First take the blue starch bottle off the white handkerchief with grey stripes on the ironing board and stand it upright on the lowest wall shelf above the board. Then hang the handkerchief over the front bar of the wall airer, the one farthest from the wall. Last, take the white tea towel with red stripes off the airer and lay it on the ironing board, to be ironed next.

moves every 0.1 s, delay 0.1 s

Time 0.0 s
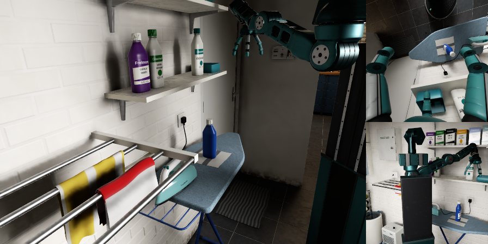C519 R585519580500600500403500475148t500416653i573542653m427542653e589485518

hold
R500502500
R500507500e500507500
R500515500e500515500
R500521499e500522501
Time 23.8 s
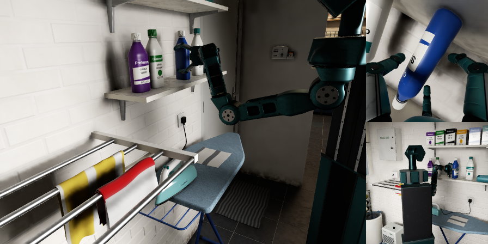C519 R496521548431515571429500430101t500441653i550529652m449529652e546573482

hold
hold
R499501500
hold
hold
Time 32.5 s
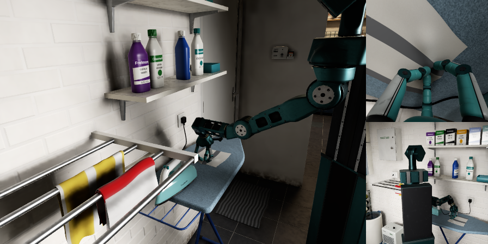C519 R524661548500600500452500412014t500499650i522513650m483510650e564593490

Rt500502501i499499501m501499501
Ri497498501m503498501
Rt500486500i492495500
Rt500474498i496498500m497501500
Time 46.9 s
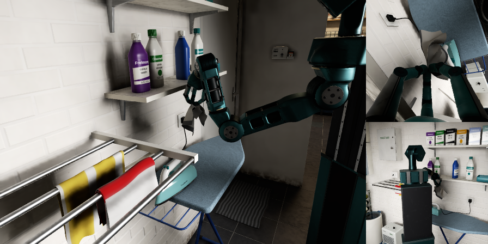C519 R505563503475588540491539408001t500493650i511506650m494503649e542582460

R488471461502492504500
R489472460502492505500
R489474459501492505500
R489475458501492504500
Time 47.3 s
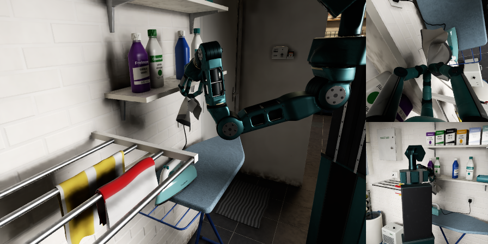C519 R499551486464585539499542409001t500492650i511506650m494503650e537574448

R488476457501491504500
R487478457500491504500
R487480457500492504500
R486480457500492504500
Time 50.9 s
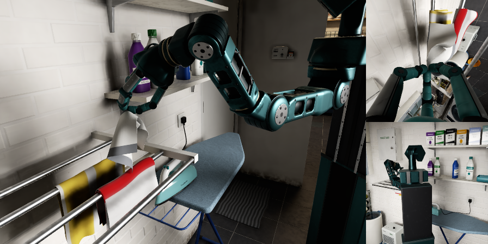C519 R464535381433574508540546421001t500492650i511506650m494503650e549544391

hold
hold
hold
R511502493
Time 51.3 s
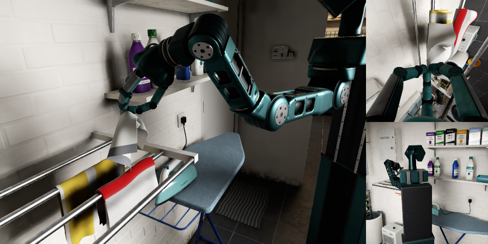C519 R464535381433574508540546421001t500492650i511506650m494503650e549544391

R522506487
R523516487
R517527490
R509535495
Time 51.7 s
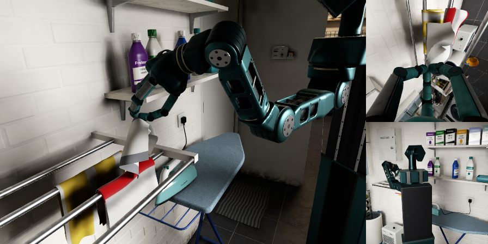C519 R471540376433574508540546421001t500492650i511506650m494503650e552551388

R503538499
R500538501
R500538500
R503536498
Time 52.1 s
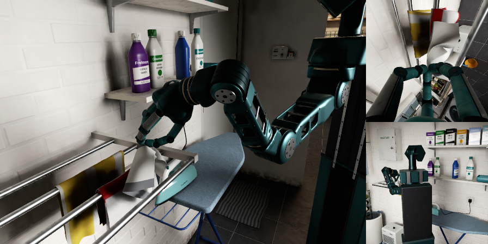C519 R473556375433574508540546421001t500492650i511506650m494503650e555566388

R507532496
R512526493
R517519491
R520513489
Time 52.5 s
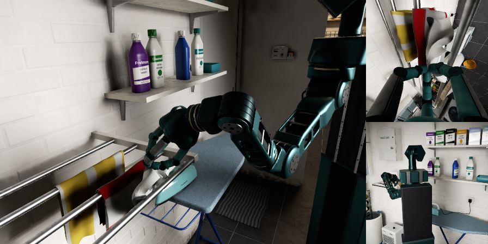C519 R477569373433574508540546421001t500492650i511506650m494503650e559577389

R522509488
R521508489
R520509489
R515512491
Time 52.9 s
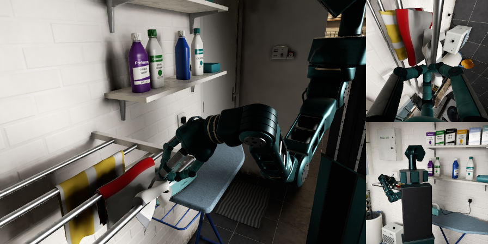C519 R486574368433574508540546421001t500492650i511506650m494503650e564582386

R511514494
R508515496
R506513497
R504508498
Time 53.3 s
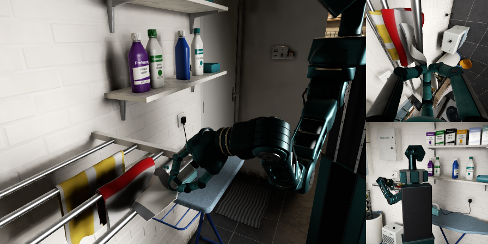C519 R490580365433574508540546421001t500492650i511506650m494503650e569587385

hold
R500500500
hold
hold
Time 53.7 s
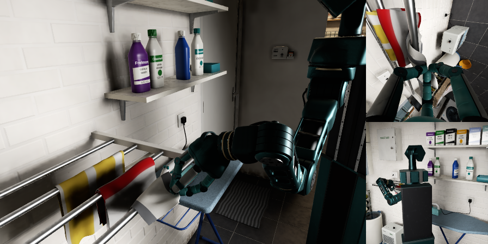C519 R491581364433574508540546421001t500492650i511506650m494503650e570588385

hold
hold
hold
hold
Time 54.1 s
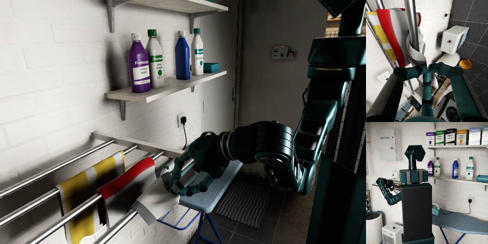C519 R491581365433574508540546421001t500492650i511506650m494503650e570588385

hold
hold
hold
hold
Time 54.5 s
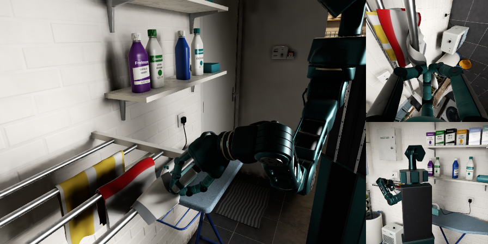C519 R491581365433574508540546421001t500492650i511506650m494503650e570588385

hold
hold
hold
hold
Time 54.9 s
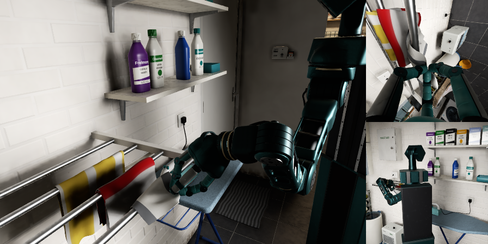C519 R491581365433574508540546421001t500492650i511506650m494503650e570588385

hold
hold
hold
hold
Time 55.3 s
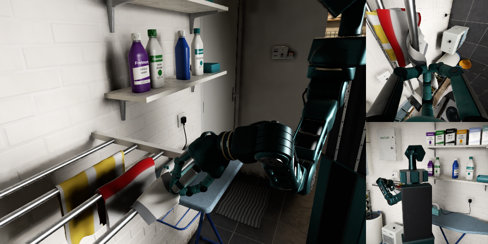C519 R491581365433574508540546421001t500492650i511506650m494503650e570588385

hold
hold
hold
hold
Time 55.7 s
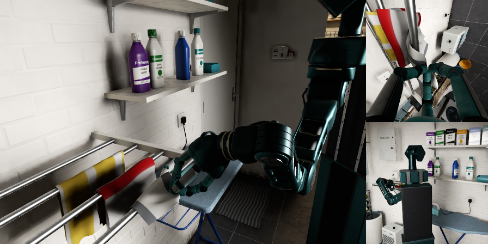C519 R491581365433574508540546421001t500492650i511506650m494503650e570588385

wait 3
R501506499
R503511499
R503513498
R503511498
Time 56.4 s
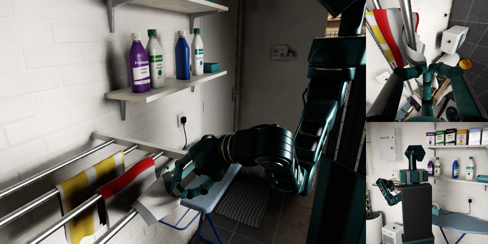C519 R492583364433574508540545421001t500492650i511506650m494503650e571589386

R502507499
hold
hold
hold
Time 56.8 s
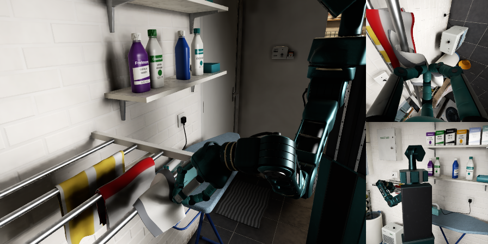C519 R493587364433574508540546421001t500492650i511506650m494503650e572591386

hold
hold
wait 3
R498497501
R496494502
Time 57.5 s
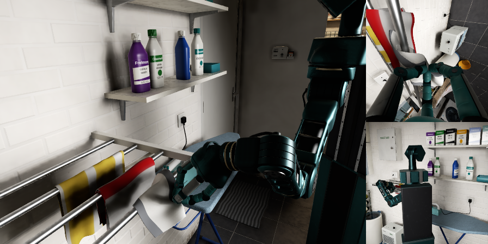C519 R492587364433574508540546421001t500492650i511506650m494503650e572591386

R496493503
R496493502
hold
hold
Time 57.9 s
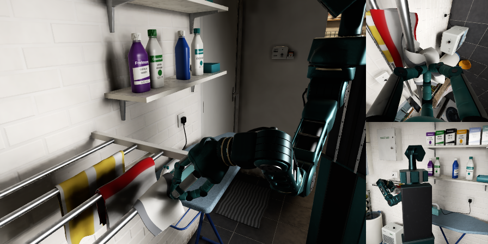C519 R491584365433574508540546421001t500492650i511506650m494503650e570589386

hold
hold
hold
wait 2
Rt500499499i497498498m501500499
